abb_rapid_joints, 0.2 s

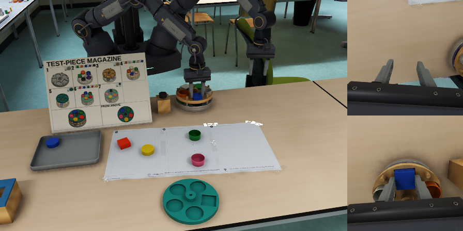R joints -54 79 -8 65 -5 52 61, 396 233 75, 0 0 -100, -10 -100 0, 39. L joints 27 33 -9 83 -15 54 -47, 450 491 170, -1 0 -100, -35 -94 0, 49. Torso joints 531. Base. Camera 1547 -141 722, -83 19 -53, 24 97 -3
T_ROB_R: MoveAbsJ [-54.1,79.3,-8.3,65.0,-5.5,51.7,60.9], vmax, fine, tool0;
T_ROB_R: g_MoveTo 39.1;
T_ROB_L: MoveAbsJ [27.2,33.0,-8.6,83.0,-14.8,54.0,-46.5], vmax, fine, tool0;
T_ROB_L: g_MoveTo 49.5;
Set_torso [530.6];
Set_base [0.0,0.0,0.0];

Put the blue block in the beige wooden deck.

T_ROB_R: MoveAbsJ [-54.0,79.4,-8.1,65.3,-5.6,51.3,60.4], vmax, fine, tool0;
T_ROB_R: g_MoveTo 34.3;
